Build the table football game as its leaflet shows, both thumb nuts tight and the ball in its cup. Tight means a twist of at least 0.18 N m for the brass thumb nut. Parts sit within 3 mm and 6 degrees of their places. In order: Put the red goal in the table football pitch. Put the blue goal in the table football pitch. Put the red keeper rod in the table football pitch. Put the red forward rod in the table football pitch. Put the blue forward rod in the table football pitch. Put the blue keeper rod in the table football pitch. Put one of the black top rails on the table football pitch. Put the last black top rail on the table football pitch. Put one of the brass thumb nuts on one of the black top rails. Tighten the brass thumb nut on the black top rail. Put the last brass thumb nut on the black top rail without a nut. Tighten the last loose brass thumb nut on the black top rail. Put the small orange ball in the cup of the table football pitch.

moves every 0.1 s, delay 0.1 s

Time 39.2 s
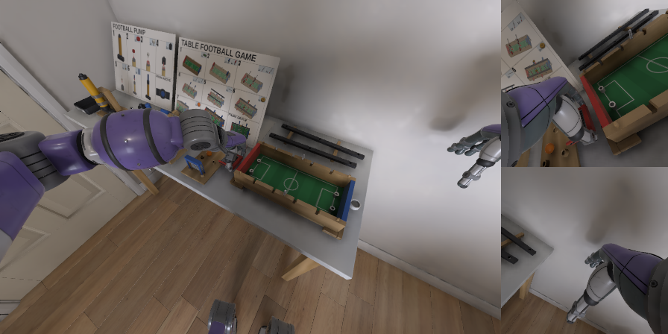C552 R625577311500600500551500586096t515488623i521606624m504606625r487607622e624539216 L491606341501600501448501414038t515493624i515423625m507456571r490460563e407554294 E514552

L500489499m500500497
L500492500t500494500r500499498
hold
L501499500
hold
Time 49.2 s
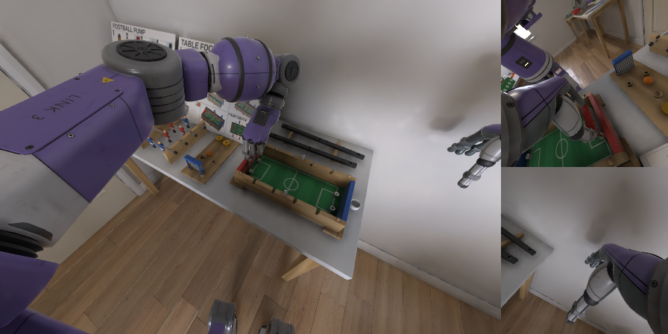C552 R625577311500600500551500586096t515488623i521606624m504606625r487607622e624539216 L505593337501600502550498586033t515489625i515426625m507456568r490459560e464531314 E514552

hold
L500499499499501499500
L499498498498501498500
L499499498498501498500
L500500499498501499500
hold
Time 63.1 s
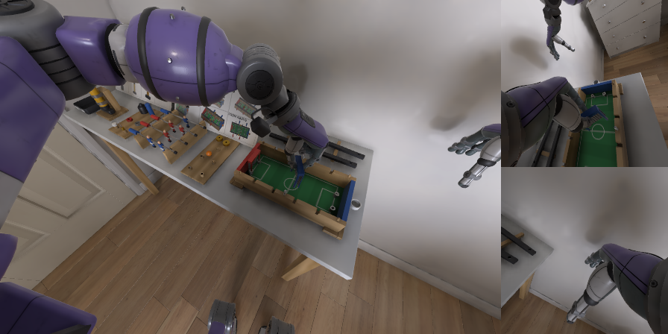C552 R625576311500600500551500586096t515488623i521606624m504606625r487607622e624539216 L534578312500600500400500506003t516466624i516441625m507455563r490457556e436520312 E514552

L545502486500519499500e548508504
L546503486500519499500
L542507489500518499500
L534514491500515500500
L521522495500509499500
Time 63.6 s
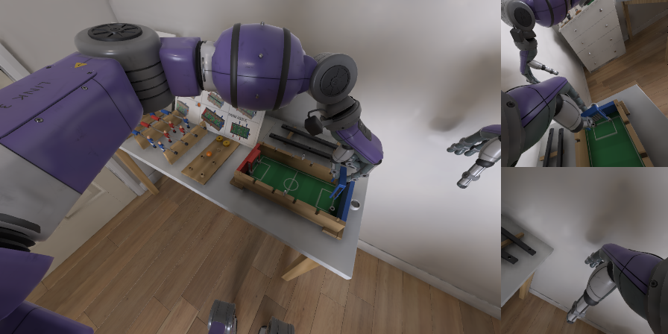C552 R625577311500600500551500586096t515488623i521606624m504606625r487607622e624540216 L557580305501600499408501540003t516466624i516441625m507455563r490457556e463527314 E514552

L507528498501504499500
L500528500e502513499
L501521501
L501511501
L500504500
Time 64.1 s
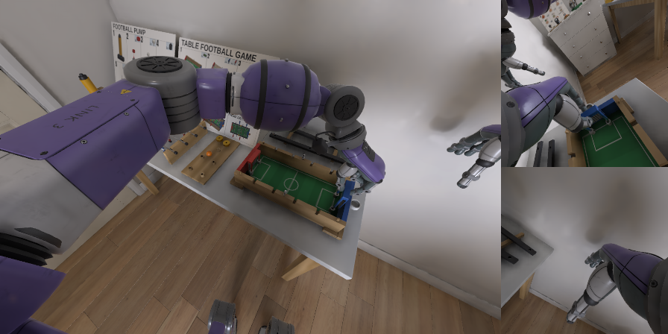C552 R625577311500600500551500586096t515488623i521606624m504606625r487607622e624539216 L563592304501600500413501548003t516466624i516441625m507455563r490457556e470535312 E514552

hold
hold
hold
L501501501500501501500
L501502501500503502500
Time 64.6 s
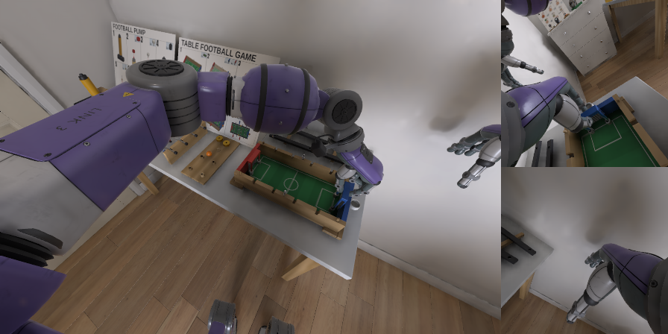C552 R625577311500600500551500586096t515488623i521606624m504606625r487607622e624539216 L563593304501600500413501548003t516466624i516441625m507455563r490457556e470536312 E514552

L501504500
L500505500
L500506500
L500506500
L501506500
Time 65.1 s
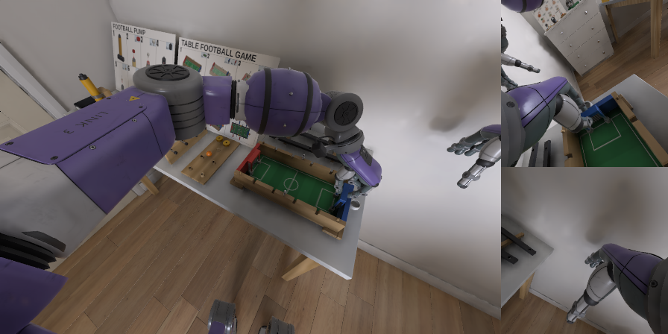C552 R625577311500600500551500586096t515488623i521606624m504606625r487607622e624539216 L563596304500600500414500551003t516466624i516441625m507455563r490457556e472537312 E514552

L501506501
L500505501
L500505500
L500500500
hold
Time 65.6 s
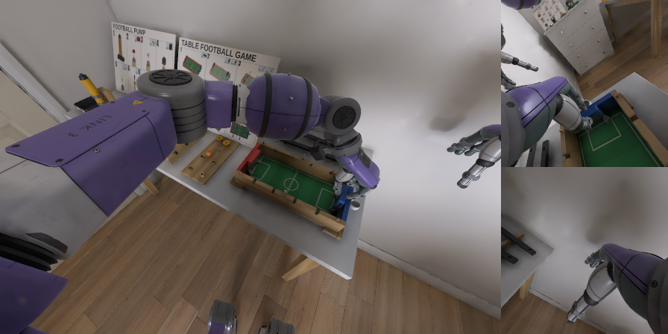C552 R625577311500600500551500586096t515488623i521606624m504606625r487607622e624540216 L564598304500600500414500551003t516466624i516441625m507455563r490457556e472539312 E514552

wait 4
Lt501493498i501506498
Lt500498500i500501500
Lt500501500i500499500
Lt500501500i500498500
Lt500502500i500498500
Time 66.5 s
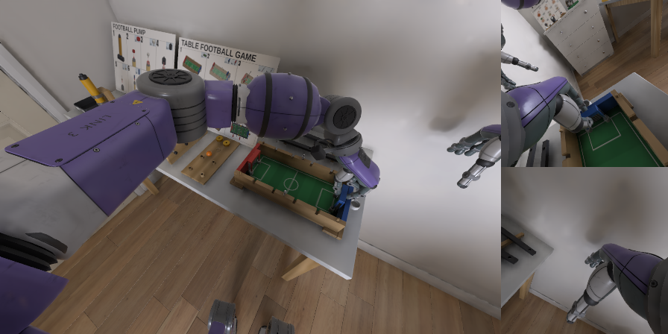C552 R625577311500600500551500586096t515488623i521606624m504606625r487607622e624539216 L564597304500600500414500551004t516467624i516440625m507455563r490457556e472539312 E514552

Lt500502500i499497500
Lt500507500i499492500m500500502r500501503
Li499490500m500503504r500502506
Li500491500m500501507r500503507
Li500494500r500502506
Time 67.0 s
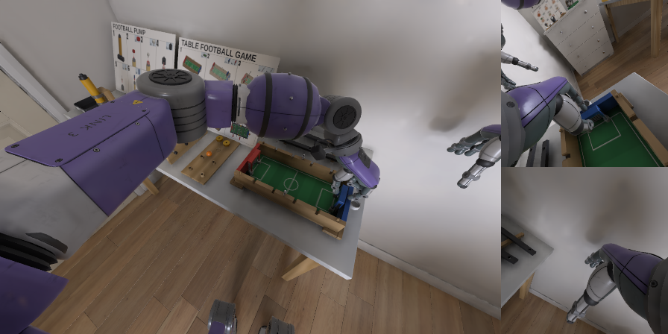C552 R625577311500600500551500586096t515488623i521606624m504606625r487607622e624539216 L564597304500600500414500551014t516473624i515433625m507456565r490458558e472539312 E514552

L499496500t499501500m499500506r500500505
L498483500i500502500m499500505
L493473503500498500500
L479475512500492500500t500501500r500500501
L463483520500487500500e456483507
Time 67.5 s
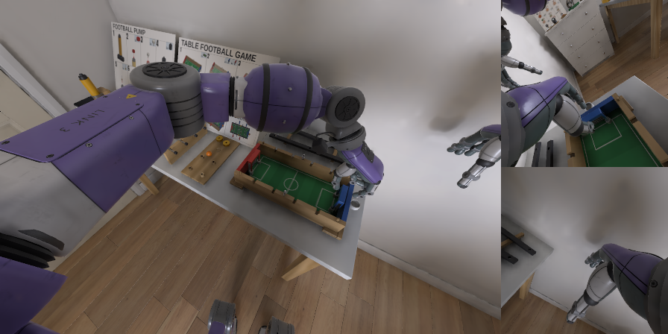C552 R625577311500600500551500586096t515488623i521606624m504606625r487607622e624539216 L562592304500600500413500550017t515475624i515429625m506457573r490459566e470536312 E514552

L453492523500485500500t500497500e447486505
L448497523500484500500t500499500i500499500e443489501
L449500522499483500500t500499500i500501500e446493497
L450498523500483500500t500495499i500505499m500499499r500500499
L448500525500484501500t500501500i500502500m500499501r500501500
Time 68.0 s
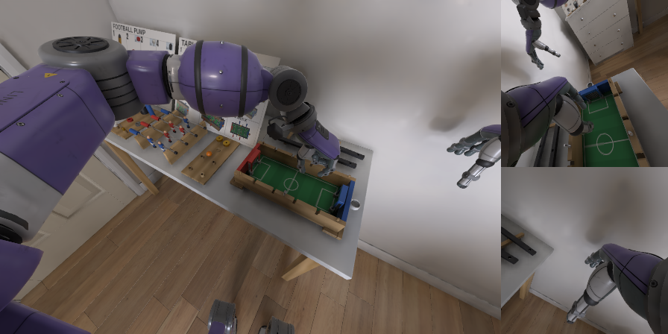C552 R625577311500600500551500586096t515488623i521606624m504606625r487607622e624539216 L539587316500600500403500524016t515474624i515429625m506457574r490460566e444529314 E514552

L446501527500484501500t500498500m500500501r500500499
L447502526499484500500t500503501i500497501m500500501r500500501e454498483
L447502525499483500500t501500500i500499500e457496481
L447501524500483501500t500502500i500501500e460496479
L447501523500483501500e463499478
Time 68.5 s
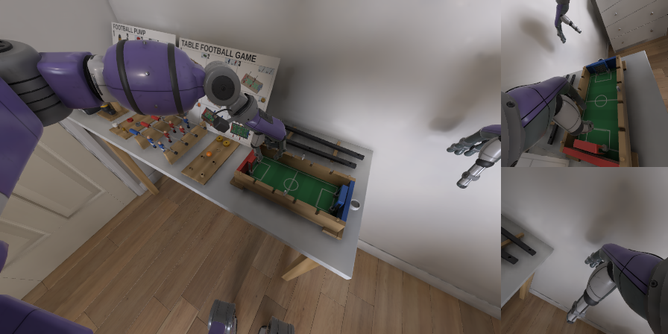C552 R625577311500600500551500586096t515488623i521606624m504606625r487607622e624539216 L512587329500600500400500494015t515474625i516429625m506457574r490460566e418528306 E514552

L448499522500484500500i499502500e465499476
L448500521500484500500e469501476
L449499523500483501500t500496499i500502499r500500499e472500476
L449502525500483501500t500499500i500499500e478501479
L449501527500484500500t500498500i500501500e481499481
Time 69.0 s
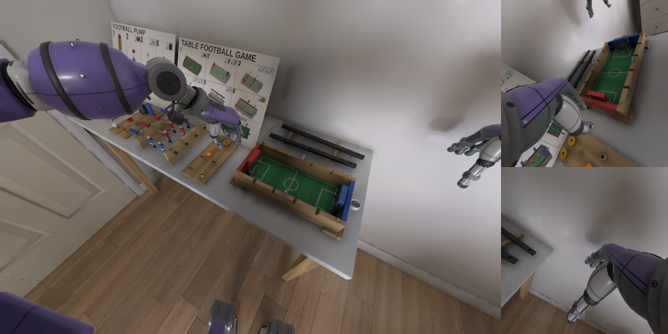C552 R625577311500600500551500586096t515488623i521606624m504606625r487607622e624539216 L484587341500600500407500464015t515474624i515431625m506457574r490460566e400528294 E514552

L448501527500483500500t500502501i500498501
L449500525500483501500t499500500i500499500
L452498524501484501500t500495499i500505499m500500499
L451500523500483501500t500501500i500503500m500500501
L449499523500483500500t500501500
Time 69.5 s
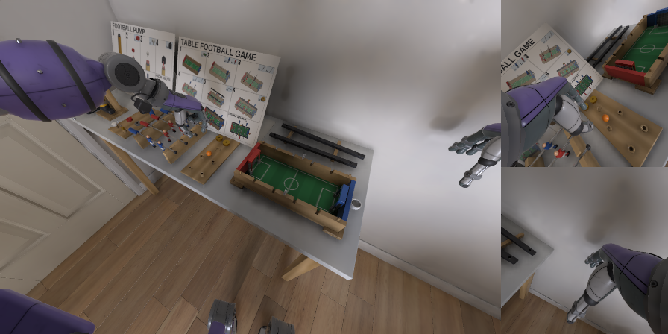C552 R625576311500600500551500586096t515488623i521606624m504606625r487607622e624539216 L457587355500600500422500438014t515472624i515431625m506457574r490460566e391528284 E514552

L449498524501483500500m500500501
L450500524501484500500e496498494
L456504522500485501500
L464509518500488501500
L477515510500493501500
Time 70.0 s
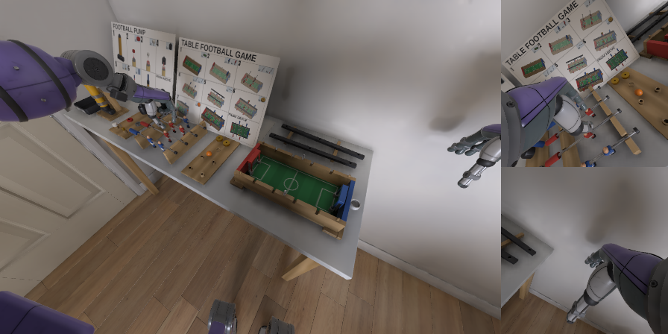C552 R625577311500600500551500586096t515488623i521606624m504606625r487607622e624539216 L432587367500600500443500418014t515473624i516433625m506457575r490460566e389529281 E514552

L490514504501497500500
L497509501
hold
hold
L499507499
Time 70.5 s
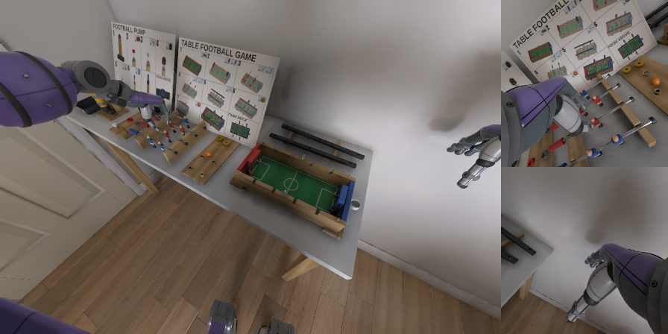C552 R625577311500600500551500586096t515488623i521606624m504606625r487607622e624539216 L425593370500600500449500414014t515473624i516433625m506457575r490460566e389530281 E514552

L498514499
L498518500
L500518501
L501515501
L500511500
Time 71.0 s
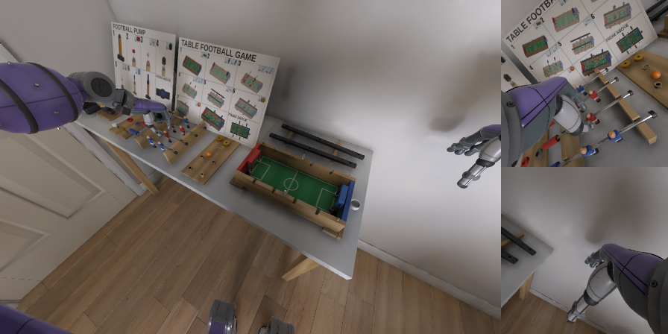C552 R625577311500600500551500586096t515488623i521606624m504606625r487607622e624539216 L425599370500600500449500414014t515473624i516433625m506457575r490460566e390532282 E514552

L500505500
L500502500
hold
Lt500498500i499503500
Lt500495500i500505500
Li500505500
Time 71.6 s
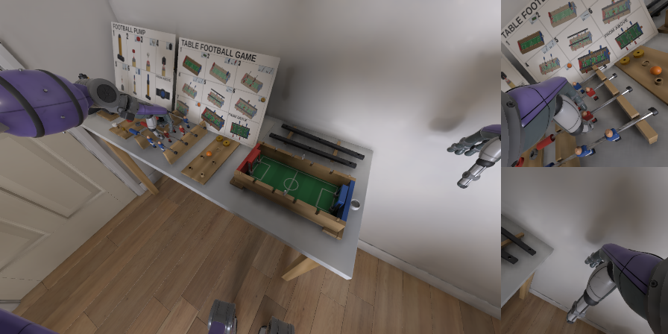C552 R625577311500600500551500586096t515488623i521606624m504606625r487607622e624539216 L425602370500600500449500414013t515473624i515433626m506457575r490460566e390533282 E514552

Lt500496500i500506500
Lt500496500i500505500
Li501506500
Lt500496500i501506500
Lt500501500i501506500
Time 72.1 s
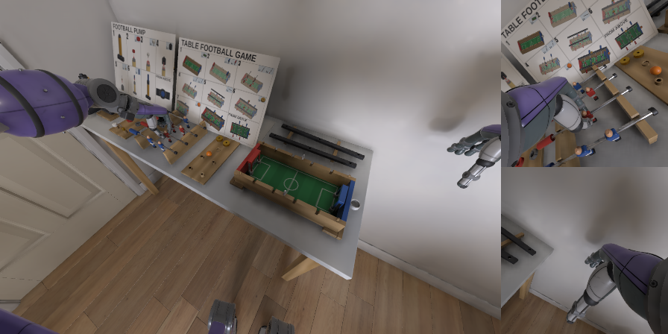C552 R625577311500600500551500586096t515488623i521606624m504606625r487607622e624539216 L425602370500600500449500414003t515467624i516441626m506457575r490460566e390533282 E514552

Lt500498499i500504499
Lt501491497i501509496m500500498r500500499
Lt501484495i502513494m500500497r500500497
L500496500t502483495i503514494m500500497
L500492500m500500497r500500497
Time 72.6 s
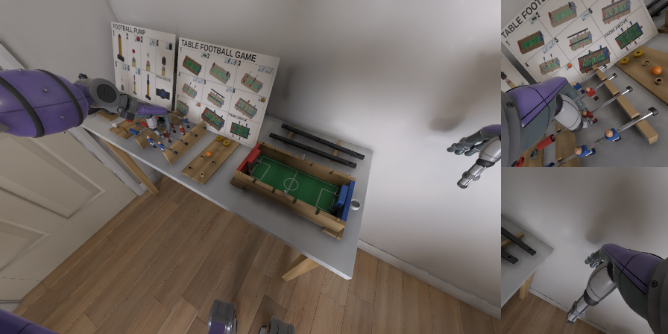C552 R625577311500600500551500586096t515488623i521606624m504606625r487607622e624539216 L425602370500600500449500414000t515466624i516445625m506457573r490460565e390533282 E514552

L501488499m500500497r500500497
L501487499t501485495m500500497
L500487500m500500497r500500497
L500488501
Lm500500497r500499497
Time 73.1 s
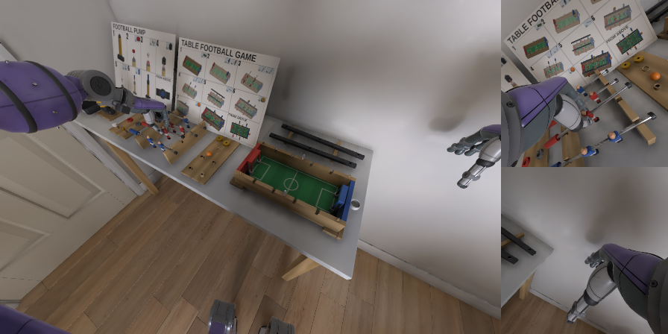C552 R625577311500600500551500586096t515488623i521606624m504606625r487607622e624539216 L425597370500600500449500414000t515465624i518445625m506457568r490460560e389531281 E514552

hold
L500500500t503485495m500500497r500499498
hold
L500497500m500499498r500499499
L500486500
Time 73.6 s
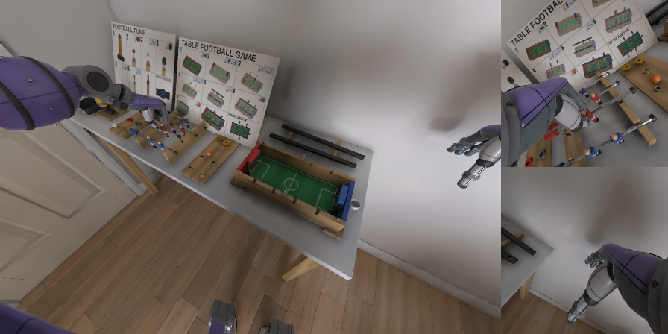C552 R625577311500600500551500586096t515488623i521606624m504606625r487607622e624539216 L425595370500600500449500414000t515465624i518445625m506456564r490459557e389531281 E514552

L502474500500499501500e498490498
L510471495500493501500
L520474489500488501500
L528484484500484501500
L532494484501482501500
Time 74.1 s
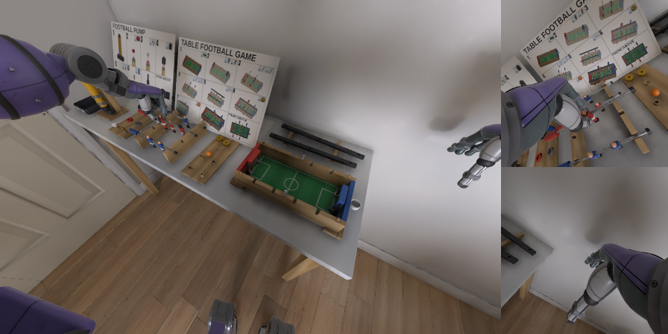C552 R625577311500600500551500586096t515488623i521606624m504606625r487607622e624539216 L429584368499600500457500410000t515465624i518445625m506456563r490458556e388527279 E514552

L534499484501481501500
L535500485501481501500t504485495m500499499r500499499
L533500485500481501500
L532500485500481501500
L532500485501481502500e518494523
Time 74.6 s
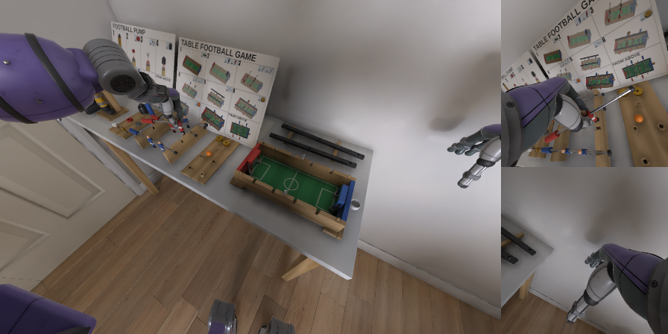C552 R625577311500600500551500586096t515488623i521606624m504606625r487607622e624539216 L446582359496600501489501401000t516465624i518445625m506455563r490457556e390526282 E514552

L534501485501481502500e525492528
L535500485500481502500
L535500485500480502500
L535501486500481502500
L536502487499481501500
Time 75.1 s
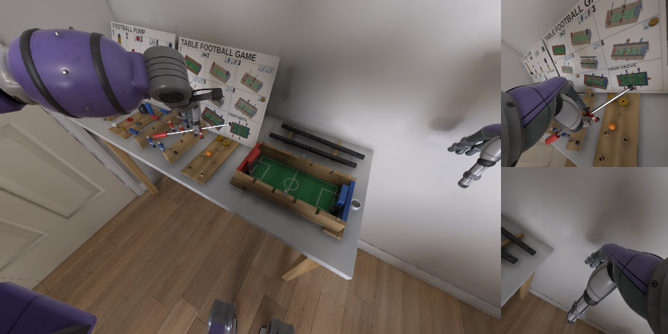C552 R625576311500600500551500586096t515488623i521606624m504606625r487607622e624539216 L463582351493600501524502403001t516465624i518445625m506455563r490457555e403524296 E514552

L536502487499481501500
L534501488499481502500
L534499488499482502500e547495520
L535499488499481502500e551488517
L535498489500481502500e553484513
